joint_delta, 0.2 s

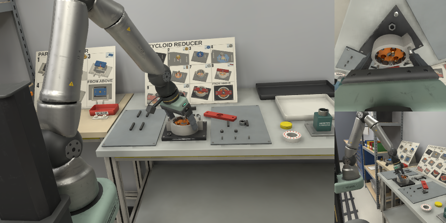R joints 25 17 -11 129 6 12 -1, 418 -276 37, 30 -25 -92, 64 77 0, 102. Torso joints 478. Base. Camera -603 -403 518, 91 16 -39, 14 -99 -10

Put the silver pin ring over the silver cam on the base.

R499501499501500498500508 B500500500
